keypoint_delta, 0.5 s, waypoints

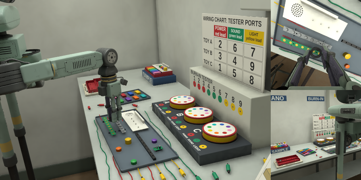R -130 453 1066, 0 100 -1, 65 -1 -76, 35. Base. Camera 522, -3 31 95, 100 9 0

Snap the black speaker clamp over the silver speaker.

R460500705511500497486501507
